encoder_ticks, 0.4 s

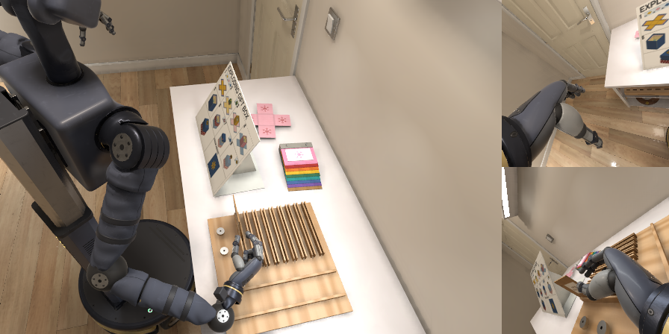R joints -41 8 60 91 136 -81 -20, 191 -454 108, 58 82 0, 81 -57 13, 16, tips 15 32 124, 23 62 126, 6 62 125, -10 40 66, -21 39 59. L joints 61 124 -40 142 102 -59 30, 317 374 342, 0 0 -100, -100 0 0, 96, tips 15 12 123, 21 -106 124, 4 -106 125, -13 -107 122, -28 -104 102. Torso joints 719. Base. Camera -168 -729 1002, 50 38 -78, 66 -75 6
1585,2134,2730,3078,3597,1125,1816,16,15,32,124,23,62,126,6,62,125,-10,40,66,-21,39,59,2738,3462,1588,3663,3203,1381,2388,96,15,12,123,21,-106,124,4,-106,125,-13,-107,122,-28,-104,102,719,0,0,2048

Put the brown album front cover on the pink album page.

1592,2131,2724,3068,3589,1124,1806,16,15,32,124,23,62,126,6,63,126,-10,40,66,-21,39,59,2738,3462,1588,3663,3203,1381,2389,96,15,12,123,21,-106,124,4,-106,125,-13,-107,122,-28,-104,102,719,0,0,2048
